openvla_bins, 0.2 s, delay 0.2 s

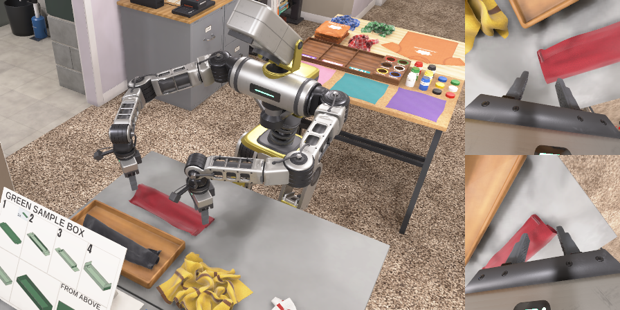R -342 86 1623, 2 73 68, -40 -62 67, 56. L -98 185 1510, 2 73 68, -40 -62 68, 55. Base. Camera 1952, 5 -80 -59

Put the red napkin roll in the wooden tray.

131 126 131 125 147 147 145 130 125 132 124 147 148 144 128 128 128
